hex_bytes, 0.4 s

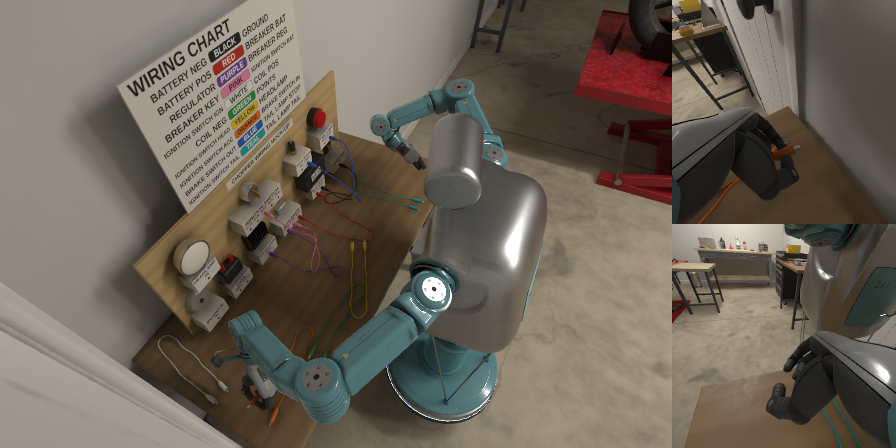R 249 1008 1085, 49 82 31, 43 8 -90, 11, tips 18 29 106, 18 66 107, 6 44 74. L -283 1061 266, -42 87 -26, -79 -21 58, 1, tips 18 -35 106, 18 -58 108, 6 -44 63. Base. Camera 1927, -5 78 62, 100 6 0

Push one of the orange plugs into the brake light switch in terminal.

800800800800800800E2C8008008008008008008008008007F88946AB52F69B8DFFFF800800800800800800800800800800800800
